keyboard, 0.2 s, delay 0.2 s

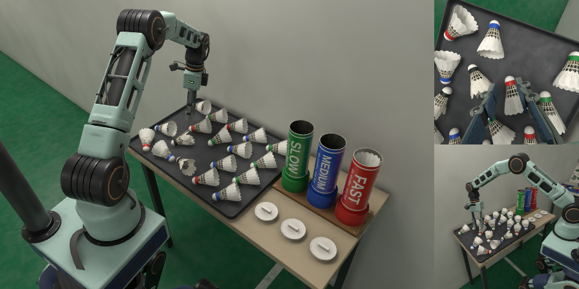R -149 749 1049, -18 98 -8, 11 10 99, 36. Camera 845, -4 66 75, 100 6 0

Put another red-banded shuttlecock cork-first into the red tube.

> f9 s1
